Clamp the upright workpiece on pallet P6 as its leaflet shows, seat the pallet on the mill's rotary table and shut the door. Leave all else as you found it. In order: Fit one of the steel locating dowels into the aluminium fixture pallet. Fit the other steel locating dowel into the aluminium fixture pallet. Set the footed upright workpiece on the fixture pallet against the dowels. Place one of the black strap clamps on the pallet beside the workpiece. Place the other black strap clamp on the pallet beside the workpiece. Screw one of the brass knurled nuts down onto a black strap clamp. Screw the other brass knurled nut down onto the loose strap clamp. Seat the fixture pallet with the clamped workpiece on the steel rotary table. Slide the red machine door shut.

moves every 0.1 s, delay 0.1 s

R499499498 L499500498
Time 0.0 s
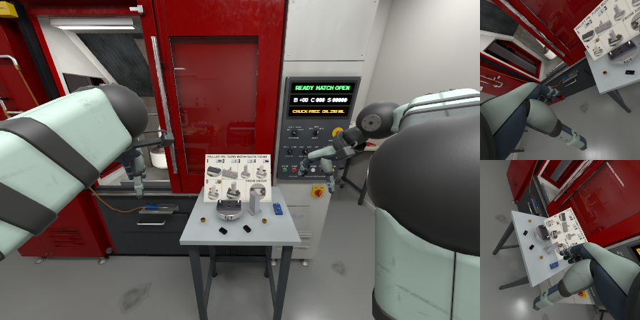C522 R551555350500600500452500588080t513490603i518589604m503590605r489590602e536513275 L439550337501600499548499412081t513510603i518411604m503411605r489410602e453525250 E472521

E510508
L500499498 E535528
E567552
E592571
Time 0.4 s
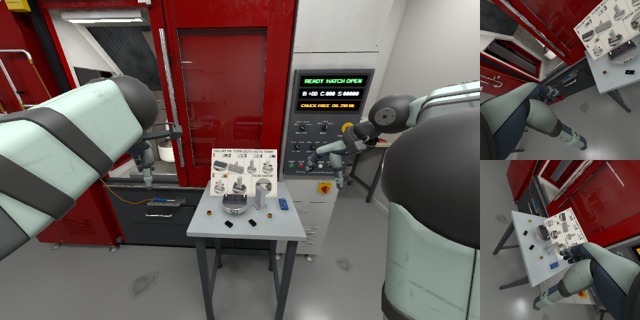C525 R559554346500600500458500591080t513490603i518589604m503590605r489590602e539512273 L447549341501600499542499409081t513510603i518411604m503411605r489410602e454523254 E476525

E597575
E579562
E549538
hold
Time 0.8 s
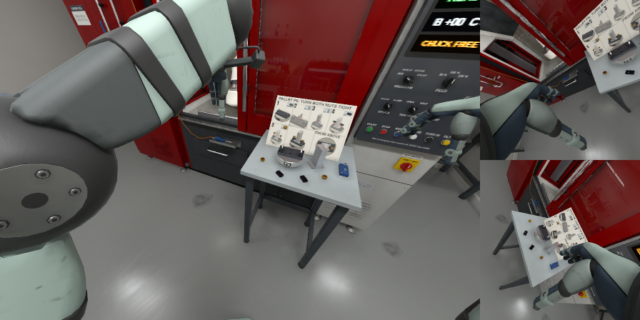C541 R598548319500600500494500600080t513490603i518589604m503590605r489590602e552506257 L491543355500600499506499400081t513510603i518411604m503411605r489410602e467518270 E497541

hold
hold
hold
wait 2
B501500499
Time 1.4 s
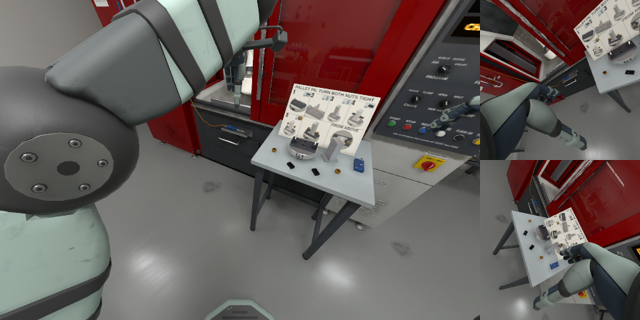C543 R602547314500600500499500600080t513490603i518589604m503590605r489590602e553505255 L497542355500600499501499400081t513510603i518411604m503411605r489410602e469517272 E500543

B506500495
B513499489
B522498482
B530497475
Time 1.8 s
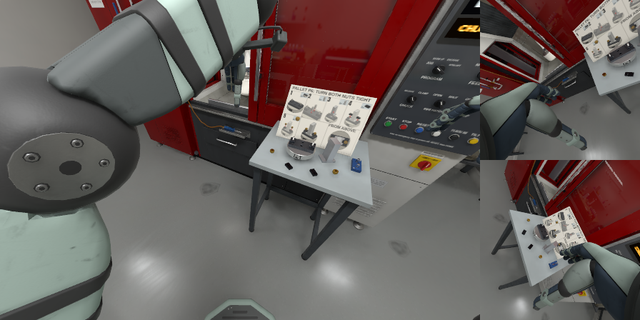C543 R602547315500600500499500600080t513490603i518589604m503590605r489590602e554506256 L497542356500600499501499400081t513510603i518411604m503411605r489410602e469517273 E500543

B537496468
B543496463
B548495459
B553494455
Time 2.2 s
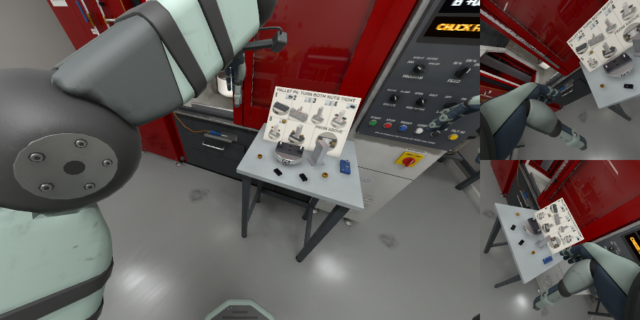C543 R602547315500600500499500600080t513490603i518589604m503590605r489590602e553506254 L497542356500600499501499400081t513510603i518411604m503411605r489410602e468517270 E500543

B555493452
B556494452
B557494451
B558493450
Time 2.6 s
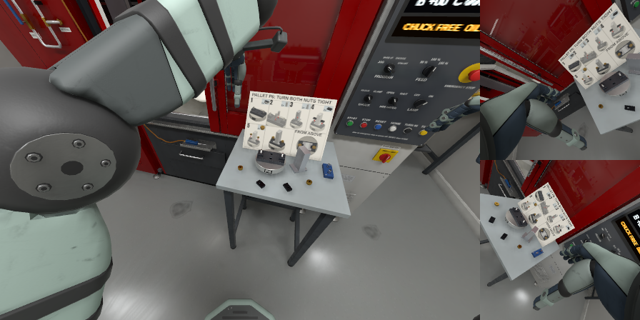C543 R602547314499600500499500600080t513490603i518589604m503590605r489590602e553505253 L497542356500600499501499400081t513510603i518411604m503411605r489410602e468517269 E500543

B555493453
B552494455
B549495458
R499499497 B543496463
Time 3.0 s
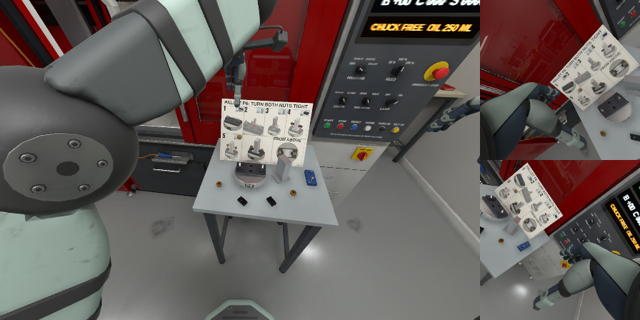C544 R602547314499600500499500600080t513490603i518589604m503590605r489590602e553505253 L497542355500600499501499400081t513510603i518411604m503411605r489410602e468517269 E500543

B537496469
B530497474
B523498481
B515499487
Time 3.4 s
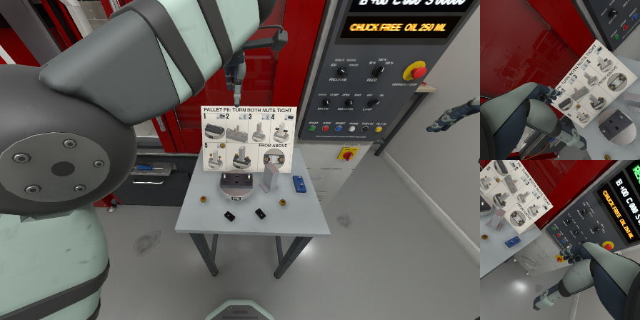C544 R602547313499600500499500600080t513490603i518589604m503590605r489590602e553505253 L497542355500600499501499400081t513510603i518411604m503411605r489410602e468517270 E500543

hold
hold
hold
hold
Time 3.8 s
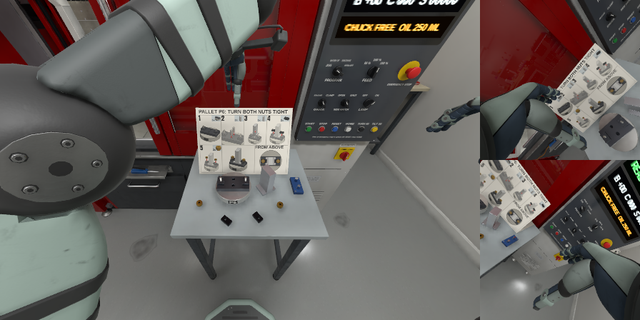C543 R602547313499600500499500600080t513490603i518589604m503590605r489590602e553505254 L497542355500600499501499400081t513510603i518411604m503411605r489410602e468517272 E500543

hold
hold
hold
hold
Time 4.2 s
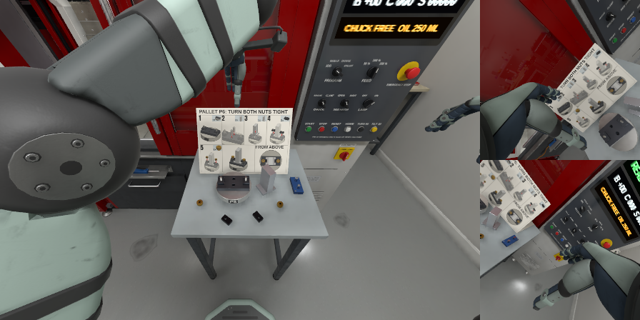C543 R602547314500600500499500600080t513490603i518589604m503590605r489590602e553505255 L497542356500600499501499400081t513510603i518411604m503411605r489410602e469517272 E500543

hold
hold
hold
hold
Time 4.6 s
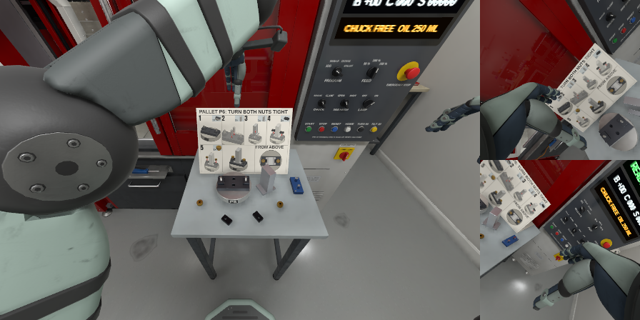C543 R602547314500600500499500600080t513490603i518589604m503590605r489590602e553505255 L497542355500600499501499400081t513510603i518411604m503411605r489410602e469517273 E500543

Ri498500500m500490501r500495501
Ri497500500m500463490r500472498
Ri496500500m501450470r501448478
Ri497500500m502462462r502453460
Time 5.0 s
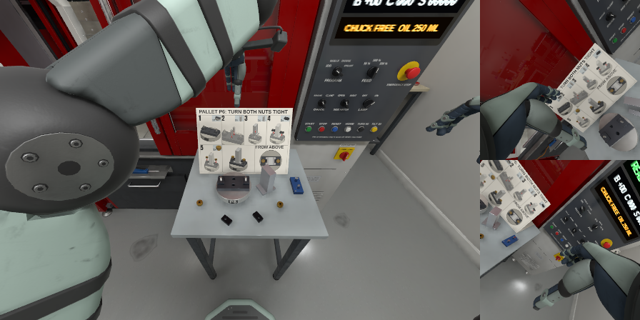C543 R602547314500600500499500600075t513490603i516589604m503565602r490572603e553505255 L497542355500600499501499400081t513510603i518411604m503411605r489410602e469517272 E500543

Rm502482470r501473458
Ri499500500r501493476
Rm500498494
Rm500500495r500500495
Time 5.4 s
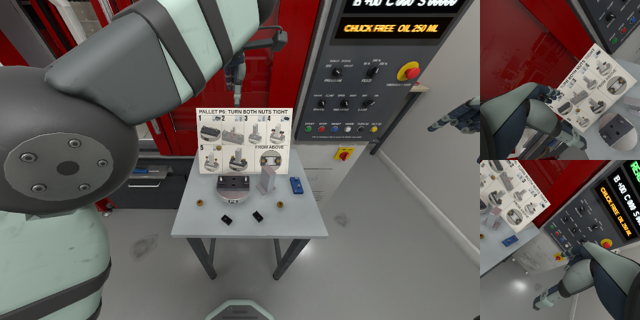C543 R602547314500600500499500600061t513490603i513589604m505537566r491534560e553505255 L497542355500600499501499400081t513510603i518411604m503411605r489410602e469517272 E500543

R497502501t500503501i500497501 L497504497500501500500t500497501i500503501m500503500r500503500
R493509504500498500500t500506501i500494501m500500498e497500501 L495511494500503500500t500494501i500506501m500507500r500507500
R488516509500496500500t500509501i500491501e494501503 L492518490500505500500t500491501i500509501m500510500r500510500
R483521513500495500500t500511500i500490500 L490524487500506499500t500489500i500510500m500511500r500510500
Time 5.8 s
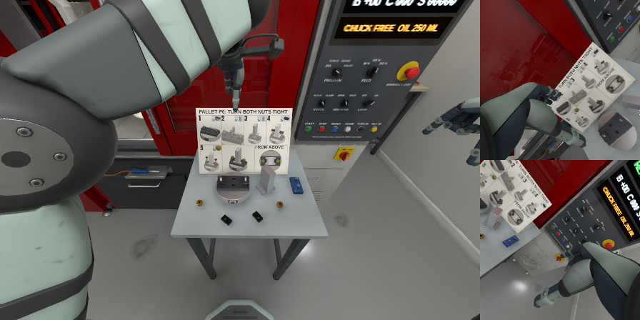C543 R601550315499600499498500600054t513494604i513584605m505537562r491534555e552506255 L496545354500600499498499400078t513506604i518416605m503415605r490415602e465516272 E500543

R480527517500494500500t500511500i500490500 L489531485500508499500t500489500i500510500m500511500r500511500
R479532520500493500500t500511500i500490500 L488536483500509500500t500489500i500511500m500511500r500511500
R477537522501493499500t500511500i500489500 L487541480500511500500t500489500i500511500m500511500r500511500
R476540523501492499500t500512500i500489500 L487544478500512500500t500495500i500501500m500501500r500505500
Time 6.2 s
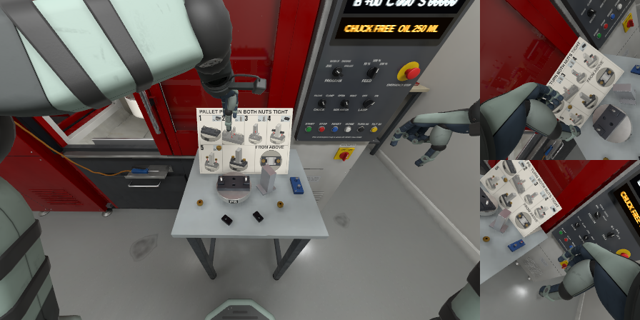C543 R594562323499600499489501599034t513507604i513571605m505537562r491534555e549507261 L492558348500600499486499401052t513493605i518429606m503429605r490428602e446513272 E500543

R474540523500492500500t500510500i500489500 L486545478500512500500t501482497i500508499m500504499r500505500
R474541524500492500500t500508500i500495500 L485546477500512500500t500499500i500502500m500502500r500502500
R474541524501492500500t500501500i500496500e497512521 L486546478499512500500t500499500i500505500m500505500r500503500
R475542524501491500500t500502500e499512520 L486546479499511500500t500496500i500504500m500502500r500502500
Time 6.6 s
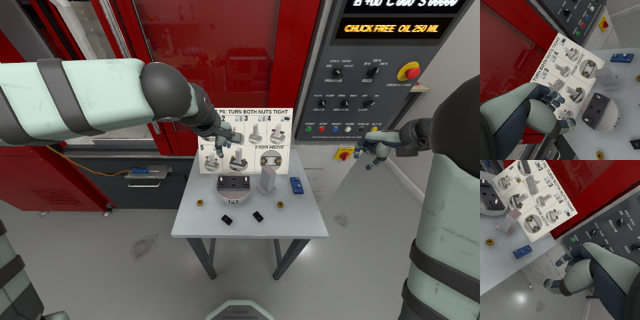C543 R583579333500600499477501597018t513518605i513561605m505537562r491534555e544512271 L487577339500600500470500405036t513483604i518435605m503433605r490434602e428516273 E500543

R476543524500491500500t500507499i500492499 L486547479500511500500t501479495i500512498m500505499
R476543523500492500500t500501500i499500500 L487547479500512500500t500501500i500501500m500501500e471523510
R476543522501492500500t500503500i500497500 L488547481500511500500i500497500
R477544521501492500500t500498500i500502500 L488547482500511499500
